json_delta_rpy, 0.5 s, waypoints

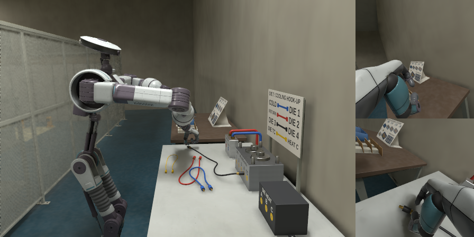R 584 293 36, -11 17 -98, 86 50 -1, 9, tips 24 37 133, 26 79 136, 8 54 93. L 559 526 312, 50 25 -83, -30 -84 -44, 9, tips 24 -37 133, 26 -79 135, 9 -54 93. Base. Camera 500 -1683 619, 0 98 -19, 100 0 -3

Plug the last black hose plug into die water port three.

{"right": {"position": {"x": -0.7, "y": 1.4, "z": -34.7}, "rotation": {"roll": 0.5, "pitch": -0.1, "yaw": -0.5}, "thumb": {"thumb_x": 0.0, "thumb_y": -0.3, "thumb_z": -0.4}, "index": {"index_x": 0.0, "index_y": 0.3, "index_z": 0.1}, "middle": {"middle_x": 0.0, "middle_y": 0.0, "middle_z": 0.4}}, "left": {"position": {"x": 0.0, "y": 0.0, "z": -0.1}, "grip": 0.08, "thumb": {"thumb_x": -0.1, "thumb_y": 0.7, "thumb_z": 0.3}, "index": {"index_x": -0.6, "index_y": -0.3, "index_z": -0.2}, "middle": {"middle_x": 0.0, "middle_y": -0.1, "middle_z": 0.1}}}
